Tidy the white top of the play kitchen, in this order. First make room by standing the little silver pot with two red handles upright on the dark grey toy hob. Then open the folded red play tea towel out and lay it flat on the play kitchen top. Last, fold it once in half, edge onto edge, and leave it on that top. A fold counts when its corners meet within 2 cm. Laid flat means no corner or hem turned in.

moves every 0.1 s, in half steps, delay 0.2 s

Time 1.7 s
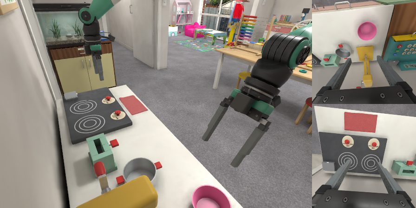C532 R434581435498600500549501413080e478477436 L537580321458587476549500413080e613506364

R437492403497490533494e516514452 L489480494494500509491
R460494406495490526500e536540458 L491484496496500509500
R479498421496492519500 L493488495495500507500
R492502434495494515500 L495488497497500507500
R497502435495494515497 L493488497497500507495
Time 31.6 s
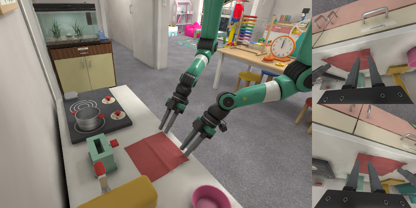C532 R509633397458582462568501427024e563552465 L527632366447582480535499406024e613552374

hold
R500504500
hold
hold
R502502500500500500493 L501504504500500498493
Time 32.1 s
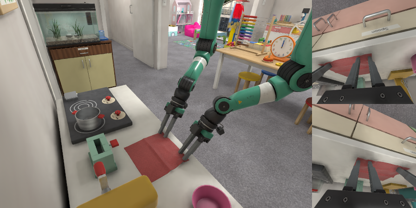C532 R508635396459583463568500427024e562552463 L527635366448583480535500406024e611552374

R503502497500500500490 L501502506500500498490
R505502497502500500490 L499502506500500498490
R507502494 L499502506500500498493
R507502494502500500493 L500502508
R507502494500500500493 L500502508502500500495
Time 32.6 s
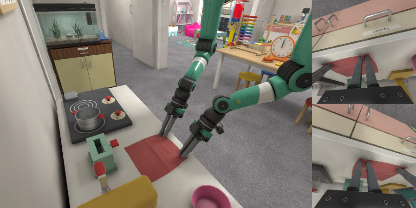C532 R509635395459584463568501427014e562552463 L527635367449583480535499406004e610552374

R507502496500500500495 L498502509
R507502496 L498502509
hold
R504502499
hold
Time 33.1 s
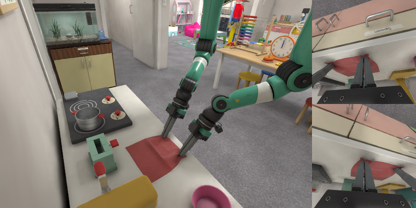C532 R510635394459583463568501427002e561552462 L526635369449584481535500406002e610552374

hold
hold
R498474500493500506500 L498476500495500507500
R495444497488500513500 L495446497493500516500
R491410496483502518500 L489412494491502524500
R489392494482504520500 L486392491492504528500
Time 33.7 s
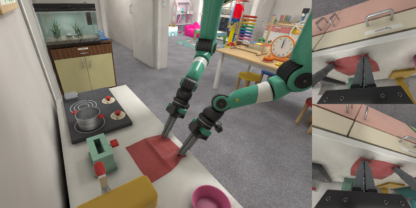C532 R510632394457581460568500427002e563552465 L526632369446581479535499406002e612552374

R489380494480506523500 L483380489490506529500
R489378496479506525500 L486376491490506529500
R496376499477504525500 L493374495488504531500
R500374502477502525500 L500374500489502533500
R508374507477500527500 L507374503487502535500
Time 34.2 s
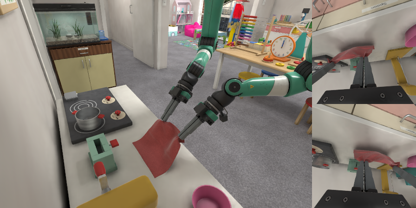C532 R508606393444566451566501425002e568550477 L523606367429567476531500405002e625550372

R508380507477500527500 L509380504489500533500
R507416505482500520500 L509416502493500524500
hold
hold
L500498500
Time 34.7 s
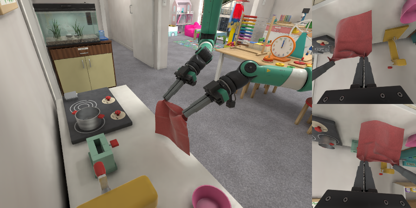C532 R510585394434549443566500425002e569547487 L525585368418550473531500405002e633548367

hold
hold
hold
hold
R500498500
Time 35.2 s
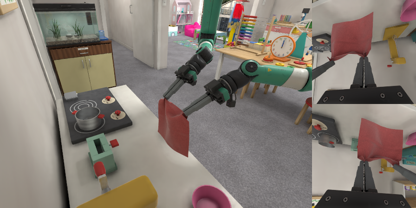C532 R510585394434549443566500425002e568547487 L525585368417549473531500405002e634548367

hold
R489514494503500497500 L489514494501500496500
R472538483508502490500 L472538483504500489500
R451554473512502487500 L451554473505500485500
R442556465511500485500 L440556468505500483500
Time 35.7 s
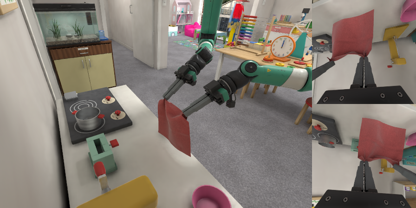C532 R508587393435551444565501424002e569548484 L523587367419551473531499405002e632549369

R435552465510500488500 L435550465505500487500
R431544462508500490500 L432544461504500489500
R431542462507500492500 L430542460504500491500
R431544462507500492500 L431544462504500489500
R435552465508500490500 L435552465503500487500
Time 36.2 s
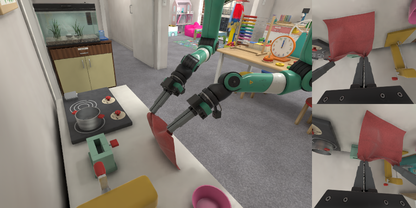C532 R493599385439560448565500424002e565552467 L508599358424560475531499405002e615552374

R442560467512500487500 L442558465505500485500
R453566473513500485500 L455568473505500483500
R470574482515500485500 L470574482506500480500
R495574497515500485500 L495574497506500478500
R521568512513500485500 L521568514508500480500
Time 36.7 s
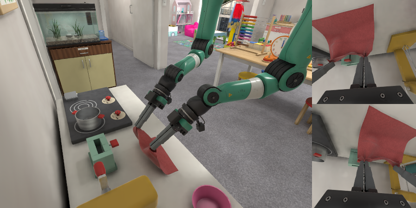C532 R481612378445570453565500424002e552551451 L496612351432569477531499405002e596551373

R542562524513500485500 L542562524506500480500
R551558530511500485500 L551558530506500482500
R544546525510500488500 L544544523505500485500
R526526515 L526526515
hold
